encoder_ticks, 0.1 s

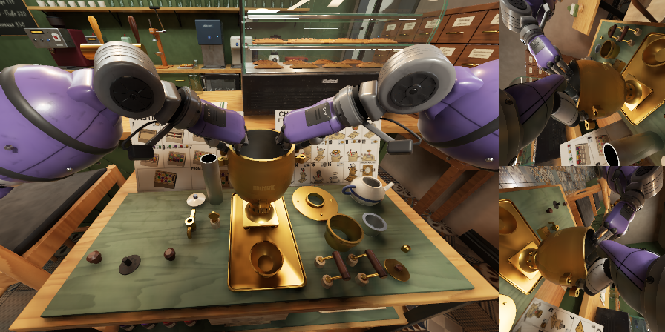R joints 114 66 -63 122 88 -59 -39, 523 -162 273, 61 -6 -79, 9 100 0, 0, tips 14 37 123, 22 48 123, 7 52 125, -10 43 56. L joints 114 35 -63 113 76 -66 -33, 538 -13 274, 61 -5 -79, 10 99 1, 0, tips 15 -40 124, 24 -51 125, 7 -55 125, -10 -43 55. Torso joints 345. Base. Head -8 37. Camera 197 -13 478, 79 -11 -60, -14 -99 0
3349,2793,1336,3437,3045,1373,1600,0,14,37,123,22,48,123,7,52,125,-10,43,56,3345,2448,1336,3329,2908,1300,1678,0,15,-40,124,24,-51,125,7,-55,125,-10,-43,55,345,0,0,2048,1957,2470

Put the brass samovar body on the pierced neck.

3335,2806,1333,3441,3040,1391,1592,0,22,74,102,19,33,114,4,31,111,-10,43,56,3333,2442,1329,3329,2893,1313,1677,0,23,-80,98,18,-30,114,5,-35,112,-10,-43,55,346,0,0,2048,1957,2470
